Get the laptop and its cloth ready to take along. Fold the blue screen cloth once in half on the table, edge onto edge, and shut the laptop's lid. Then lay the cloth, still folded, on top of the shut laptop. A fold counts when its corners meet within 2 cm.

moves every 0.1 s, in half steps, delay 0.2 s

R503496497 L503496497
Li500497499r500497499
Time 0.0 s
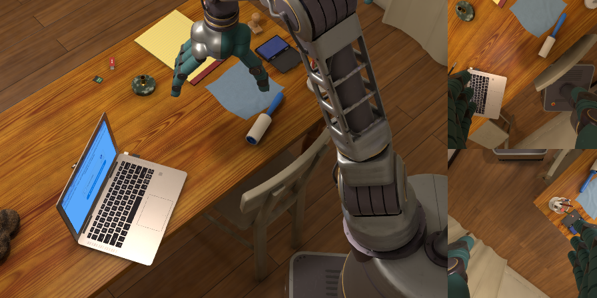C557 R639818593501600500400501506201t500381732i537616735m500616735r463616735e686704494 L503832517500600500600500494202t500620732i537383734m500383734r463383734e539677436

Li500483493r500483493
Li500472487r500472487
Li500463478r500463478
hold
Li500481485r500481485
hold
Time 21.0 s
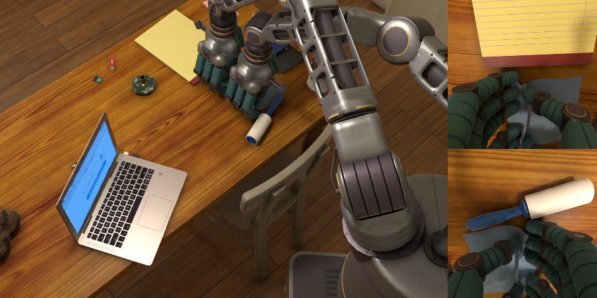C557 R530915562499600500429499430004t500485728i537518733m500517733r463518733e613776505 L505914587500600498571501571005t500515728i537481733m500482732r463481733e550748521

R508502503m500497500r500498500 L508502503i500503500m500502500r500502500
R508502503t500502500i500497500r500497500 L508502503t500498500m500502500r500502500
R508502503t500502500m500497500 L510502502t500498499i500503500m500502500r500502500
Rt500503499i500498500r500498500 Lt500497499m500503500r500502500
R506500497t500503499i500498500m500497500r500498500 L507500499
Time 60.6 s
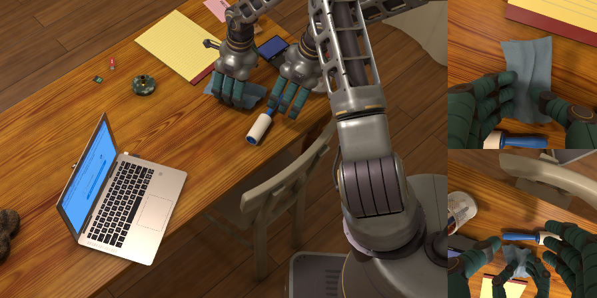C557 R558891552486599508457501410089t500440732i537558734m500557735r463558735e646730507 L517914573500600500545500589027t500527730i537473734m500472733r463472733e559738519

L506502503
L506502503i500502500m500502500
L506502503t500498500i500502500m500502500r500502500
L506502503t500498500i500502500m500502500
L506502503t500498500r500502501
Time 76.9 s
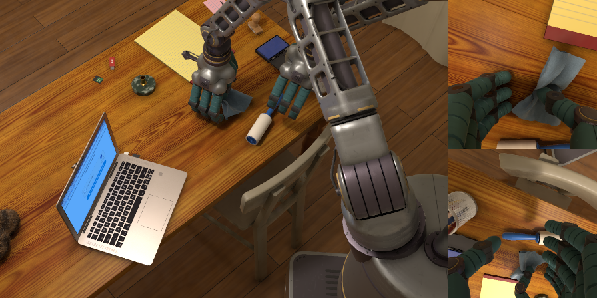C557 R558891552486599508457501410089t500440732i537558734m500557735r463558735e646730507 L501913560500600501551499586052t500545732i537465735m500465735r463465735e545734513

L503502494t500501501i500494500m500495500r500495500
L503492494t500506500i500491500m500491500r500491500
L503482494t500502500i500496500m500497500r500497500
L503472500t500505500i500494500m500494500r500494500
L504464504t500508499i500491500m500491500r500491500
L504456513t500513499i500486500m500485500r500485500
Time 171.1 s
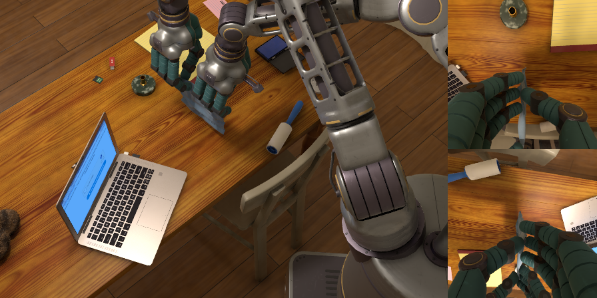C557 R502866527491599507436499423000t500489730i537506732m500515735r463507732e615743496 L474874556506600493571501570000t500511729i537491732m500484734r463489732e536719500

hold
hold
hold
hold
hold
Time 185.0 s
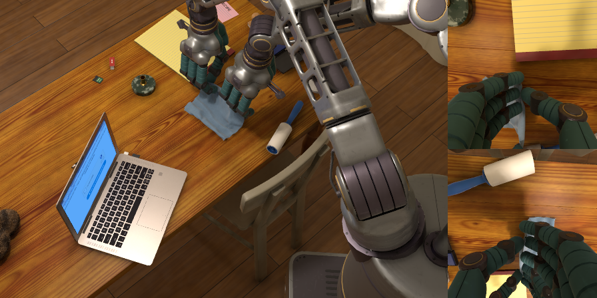C557 R522894547490599510429499429000t500489730i537506732m500515735r463507732e626754508 L494902575506600493571501570000t500511729i537491732m500484734r463489732e538740513

Le448512478
Le451512478
L500496497e450514476
Le451518478
Le451520478
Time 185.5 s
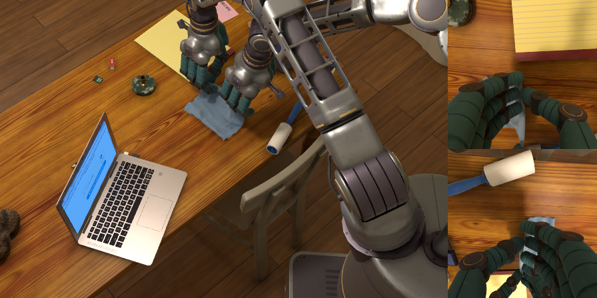C557 R522894547490599510429499429000t500489730i537506732m500515735r463507732e626754508 L494902576505600493571501570000t500511729i537491732m500484734r463489732e528739508

Le454520478
R503496497 L497494497500500500500e462522484
R500498492499500499500 L499496496496500504500e486522500
R495500486 L497496494491500508500
R490502481 L497496494488500511500
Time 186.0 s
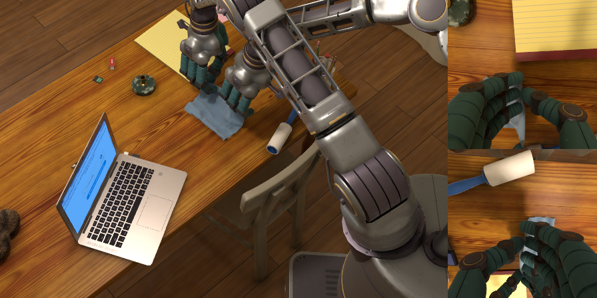C557 R522894546490599510429499429000t500489730i537506732m500515735r463507732e626754508 L494902575505600493571502570000t500511729i537491732m500484734r463489732e517741502

R489506480500500497500 L495498491487502515500
R486508477 L495498491486502517500
R484510474499500499500 L496500490484502518500t500495498
R484512474499500499500 L495502489484502518500
R484514474 L496504487484504521500
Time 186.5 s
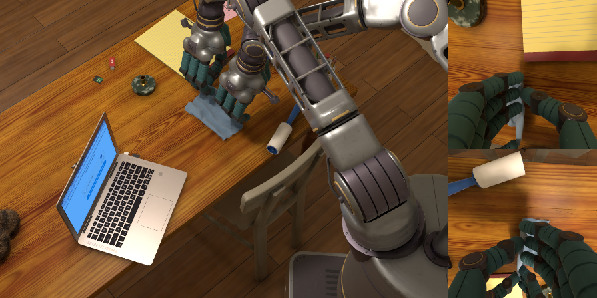C557 R518896542492599509429500429000t500489730i537506732m500515735r463507732e621756506 L492903573494598482571517568000t500511729i537491732m500484734r463489733e523744507

R484518474499500499500 L493506487484502521500
R482520476 L495506489485502522500
R484522477499500499500 L495508489484502521500
R485524478499498499500 L497508489484504521500
R486524480499498499500 L497508489484502518500m500507498
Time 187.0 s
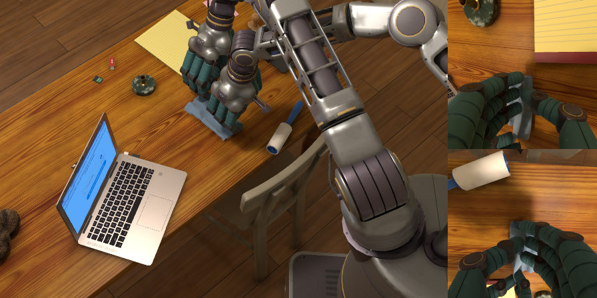C557 R513901536493600507429500430000t500489730i537506732m500515735r463507732e615760503 L490905570479593469568537564000t500511729i537491732m500484734r463488733e534750516

R488524481499500499500 L497508491486502517500
R490524484499500499500 L496510490487502515500
R492524486 L499510493488502514500
R496522487497498500500 L499508493490502513500r500502499
R496518490e492538500 L500506494491502508500
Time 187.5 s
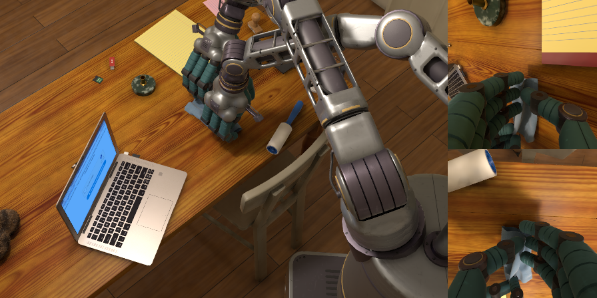C557 R509909533496600505429501430000t500489730i537506732m500515735r463507732e609767500 L488909567466584458562553557000t500511729i537491732m500484734r463488733e544760523

R497518491499500499500 L500506494493502507500e507542507
R497514491 L499504496496502507500e497538506
L500500497497500506500
hold
R503496497
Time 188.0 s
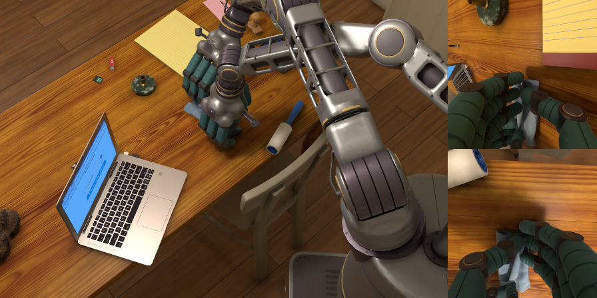C557 R508914531497600504429500430000t500489730i537506732m500515735r463507732e606774499 L488912566460579453559561552000t500511729i537491732m500484734r463489733e547769525

hold
hold
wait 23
R504494496 L503494497
R506478497501500501500e510500507 L501486499503500497500
R506460500503500503500e520486512 L500476500507500493500
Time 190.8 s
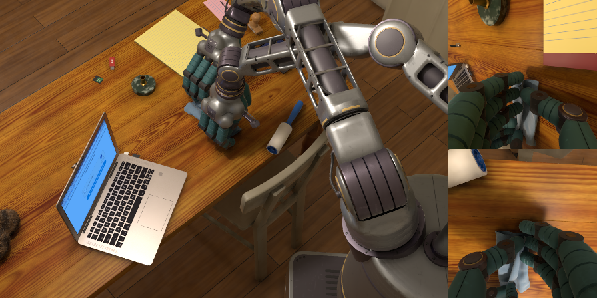C557 R507914531497600504429500430000t500489730i537506732m500515735r463507732e606774499 L488911566460579453559562552000t500511729i537491732m500484734r463489733e547770525

R508450503503500503500 L500466500509500492500
R513450505503500503500 L500468500510498490500
R517454509 L501472501510498490500
R518456513501500501500 L501476504510498490500
R521460516500500503500 L508480509510498487500
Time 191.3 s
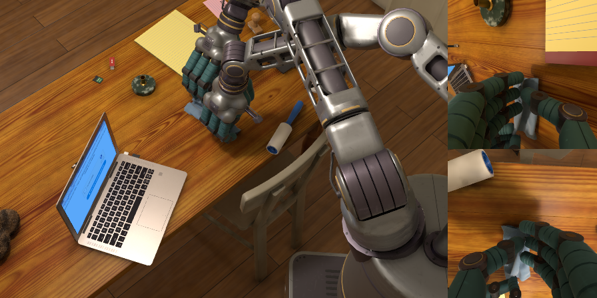C557 R509905532494600507429500430000t500489730i537506732m500515735r463507732e611766502 L488907567464583457562556556000t500511729i537491732m500484734r463489732e544761523

R525462520503500503500 L511482512510498487500
R532466528503500503500 L512482516512498489500
R535470530501500501500 L518486519513498488500
R536480532 L518492519513498488500
R533490529 L518498519512500489500
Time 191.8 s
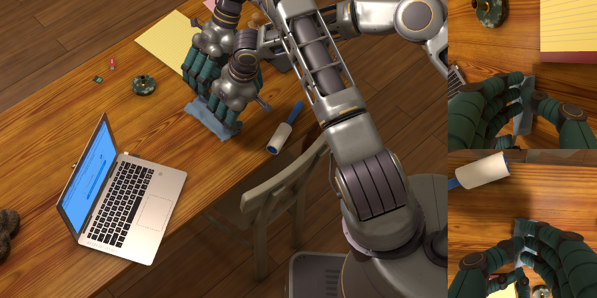C557 R514896537491599510429500430000t500489730i537506732m500515735r463507732e619757505 L490903570473589464566544561000t500511729i537491732m500484734r463489732e539752518

R532500528500500500500 L518502519510500490500t500494498
R531506526 L517506517510498490500
R529512525 L517510514510498490500
R525514520 L517510514509500492500
R521514516 L515510513507500493500i500501500
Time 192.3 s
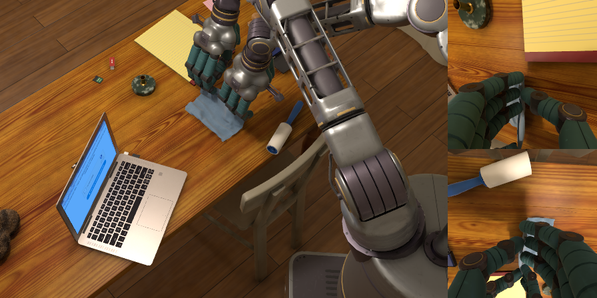C557 R522895546490599510429500429000t500489730i537506732m500515735r463507732e626755508 L494904575481594472569533565000t500511729i537491732m500484734r463489732e535750516

R519514515 L513510510
R518514513 L511512506504500496500
R515514510 L511510506r500502500
R513514507 L508508506504500499500
R508514506 L508506506m500508498
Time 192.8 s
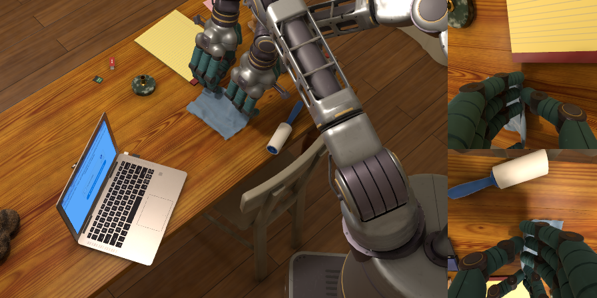C557 R527899551490599509429500429000t500489730i537506732m500515735r463507732e629758511 L498907579487596477570526566000t500511729i537492732m500484734r463489732e533751515

R507508504 L504502502
Lt500494498
hold
Li500501500m500508497
Lt500493497
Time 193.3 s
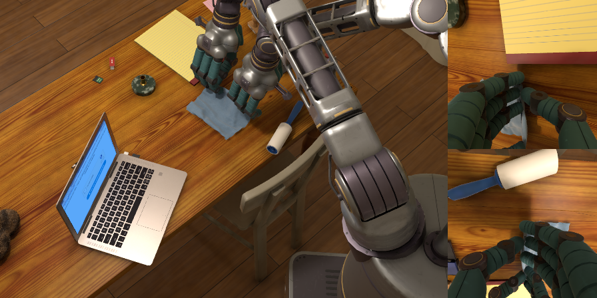C557 R528903552490599510429500429000t500489730i537506732m500515735r463507732e630760511 L499910580487597478570524567000t500511729i537492732m500484735r463491732e533753516

Lr500502500
L501496499m500509497
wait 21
R497498491 L497496494497500503500
R492500486 L496496490494500506500
R486504480499500499500 L495496489493500507500
R485504478e485522495 L493496487494500508500
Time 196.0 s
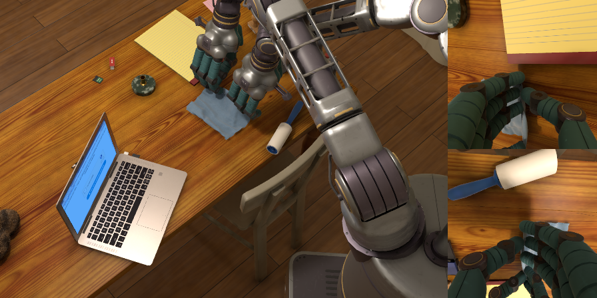C557 R528903552490599510429500429000t500489730i537506732m500515735r463507732e629760511 L499910579486596477570526567000t500511730i537493732m500484735r463492733e533753516

R484506477499500499500 L493498484493502510500
R485504478 L493496484490502510500
R484506477499500499500 L495496486490500510500
R482510476499500499500 L492496486490500510500
R481512474497500497500 L492498483491502511500
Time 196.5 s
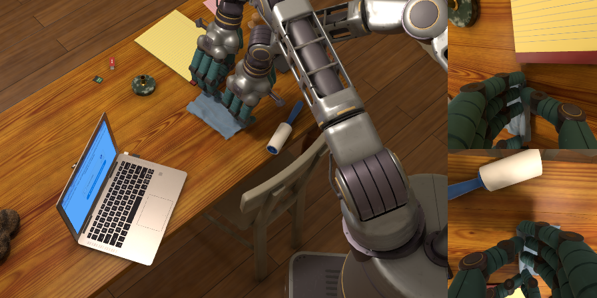C557 R523905547492599508429500429000t500489730i537506732m500515735r463507732e625763510 L496910576480593470568535564000t500511730i537493732m500484735r463492733e537755518

R478510474497500497500 L492498483490502513500e514534514
R478508474 L492498486490502513500e514538514
R479510476499500499500 L490498484490502510500e514538514
R481510474 L492498486490500510500
R482508476 L490496484491500511500
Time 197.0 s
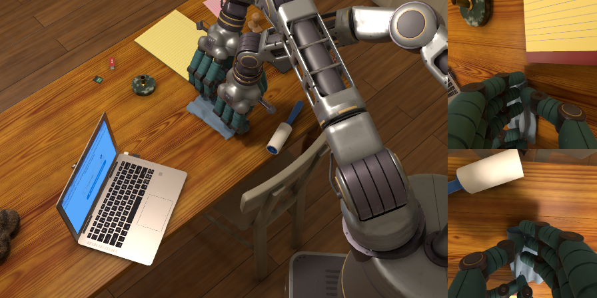C557 R518909541494600506429500430000t500489730i537506732m500515735r463507732e618768507 L493910572471588463565547560000t500511730i537493732m500484735r463492733e541760521

R485506478500500500500 L493500487493502510500
R486504480 L493498487491502508500
R486504480499500499500 L493500487493500507500t500493497
R489504483 L495500489494500506500
R490504484 L495498489496502507500i500501500
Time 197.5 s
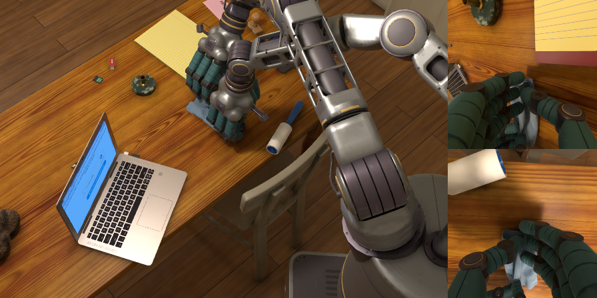C557 R513912535496600505429500430000t500489730i537506732m500515735r463507732e613771504 L490910569465583456562556555000t500511730i537493732m500484735r463492733e545765524

R490502487499500501500 L496498490496502507500
R492500486 L497500491
R493498490499500499500 L496500493496500504500
R497498491
R500498494500500500500 L502496496
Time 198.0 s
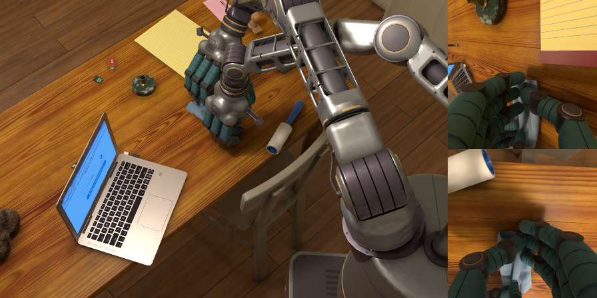C557 R510914532496600503429500430000t500489730i537506732m500515735r463507732e610773502 L489911567461579454560560553000t500511730i537493732m500484735r463492733e547768525

hold
hold
hold
hold
hold
hold
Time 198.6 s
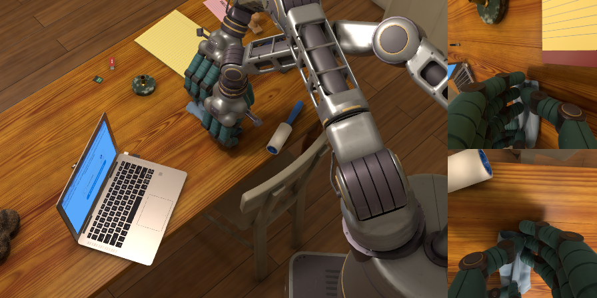C557 R510914532497600503429500430000t500489730i537506732m500515735r463507732e609774501 L489911566460578453559562552000t500511730i537493732m500484735r463492733e548769526

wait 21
R503498500493500504500 L501498499501500501500
R504500502486500508500t500513495i500497499m500488496r500497499 L503502497503500503500t500487495i500503499m500512496r500504499
R507502504483498511500t500514493i500496498m500487495r500496498 L503504497504500504500t500486493i500504498m500513495r500505498
R504502502484500512500 L503502497504500504500
R499500496490500507500t500508496i500501500m500489496r500501500 L500494494507500504500t500492496i500499500m500511496r500500499
R495498489493500501500t500499500i500508503m500495498r500507502 L497488491507500504500t500501500i500492503m500506498r500494502
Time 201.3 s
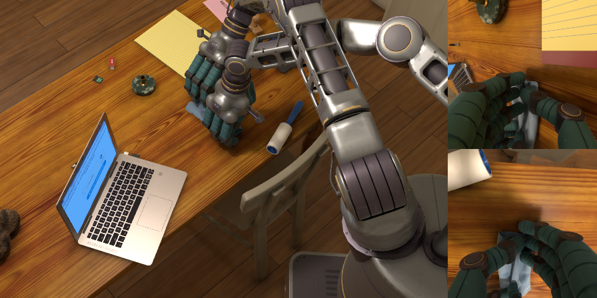C557 R510915532492600496429492430000t500490730i537504731m500516735r463505732e613778505 L489913566459578454558562553000t500510730i537496731m500483735r463494732e549769526

R492498486t500490502i500514504m500501499r500513503 L495488491t500510502i500486504m500500499r500488503
R496498490t500492503i500510503m500499499r500509503 L497490494t500509503i500490503m500502499r500491503
R496498493t500486503i500510502m500505500r500510502 L497492494504500496500t500514503i500490502m500496500r500490502
R497500494t500489503i500504501m500503500r500504501 L497492491509500492500t500506501i500496501m500498500r500496501
R497500494t500483503i500507500m500507500r500507500 L492492489513500488500t500508500i500493500m500493500r500494500
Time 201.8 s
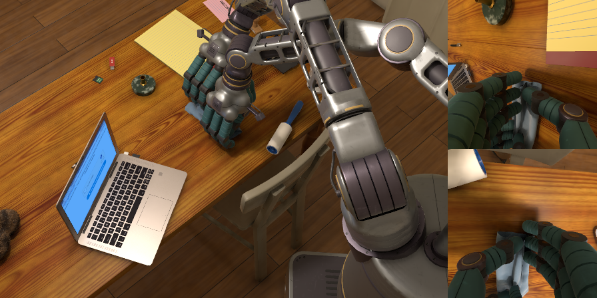C557 R509914531490599490430486430001t500486730i537514734m500516734r463514734e614781505 L488912565457579457556561556004t500516731i537486734m500484735r463485734e549764525

R499500493t500487503i500502500m500502500r500502500 L493496490513500488500t500504501i500498500m500498500r500498500
R500502494t500483503i500507500m500506500r500506500 L493496490513500488500t500509501i500494500m500494500r500494500
R500502494i500503500m500503500r500503500 L497496491512498486500i500497500m500497500r500497500
R500504494t500483502i500507500m500506500r500506500 L495496491512498486500t500513501i500494500m500494500r500494500
R499504496t500485502i500504500 L493498490512500486500t500512501
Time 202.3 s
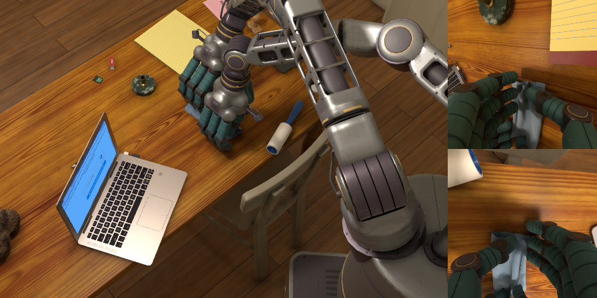C557 R507914529490599490430486430018t500475731i537521735m500522735r463521734e613780505 L486911564464586465562550561016t500522731i537479735m500479735r463478735e543754521

Rt500487502 L495500491513500485500t500512501
L497500494512500486500t500511502
Rt500492502 L500500497509498492500m500499500
Rt500494502 L503502497t500508503
Rt500495503
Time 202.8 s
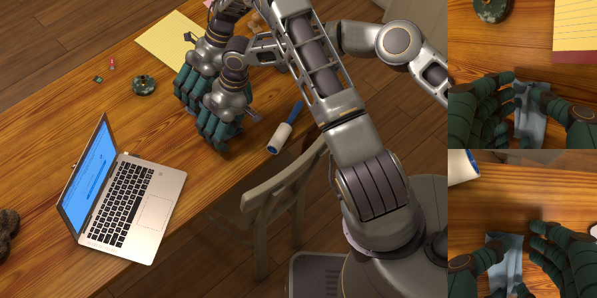C557 R506913529490599490430486430034t500465731i537527735m500527735r463527735e612780504 L485911562474593475567536565030t500531730i537473735m500473735r463473735e533746514

Rt500496503 Lt500506503
Rt500497503 Lt500506503
Rt500497502
Rt500497502 L503502497499500499500t500503502i500502500m500502500r500502500
Rt500498502 L500504497507500490500t500501501i500501500m500501500
L499504496516500482500t500498499i500503499m500503499r500503499
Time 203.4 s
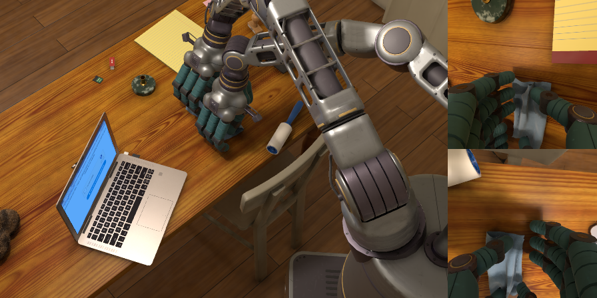C557 R507913529491599491430487430033t500466732i537527735m500528735r463527735e612780504 L485911562476594477567533567031t500532731i537473735m500472735r463473735e532745512

Rt500498501 L496504493522500479500t500497501i500503500m500503500r500503500
R500508494t500498501 L499504496522500479500i500505500m500505500r500505500
Rt500499501 L501502499516500485500t500498501m500504500
R502506496 L503500500507500490500t500497501i500505500m500505500r500505500
L506498503t500496501m500504500
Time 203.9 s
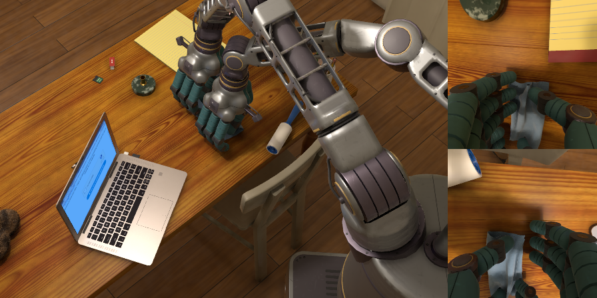C557 R507913529491599491429487430031t500468733i537527735m500528735r463527735e612780504 L485912563488599489570516570022t500526731i537477734m500476735r463477735e521741504

R503506497t500499501 L507498504500500500500i500505500m500505500r500505500
Rt500499500 L506498503497500503500t500496500m500504500
R503506494 L506498503496500504500t500498500i500501500m500501500r500502500
Rt500499500 L506498503t500495498i500503499m500503499r500503499
R500506494t500500501 L506498503t500492497i500504498m500504498r500505498
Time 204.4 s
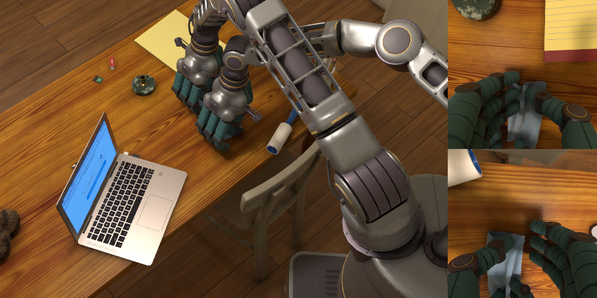C557 R507913529491599491430487430031t500468733i537527735m500528735r463527735e612780504 L486913564492599492571511570010t500521732i537483735m500483735r463483735e518740502

Rt500500501 L506498500499500501500
Li500503499m500503499
hold
Lr500501500
Lt500497499
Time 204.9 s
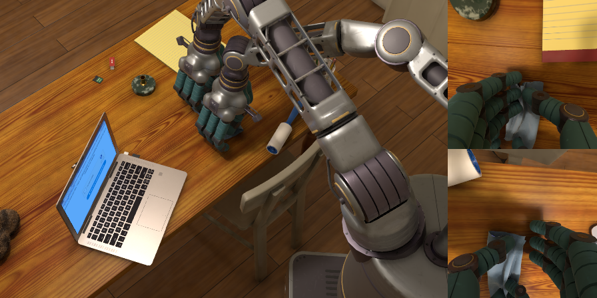C557 R507913529491599491430487430029t500470732i537527735m500528735r463527735e612780504 L487913565491599490571514570000t500514729i537487733m500486733r463488733e520741504

Lm500503500
L500490497i500501500e487508495
L499484496501500499500r500501500e482504490
L496480496502500496500e485502490
L499482496e487504493
Rt500498500 L497482497499500496500t500497499e489506494
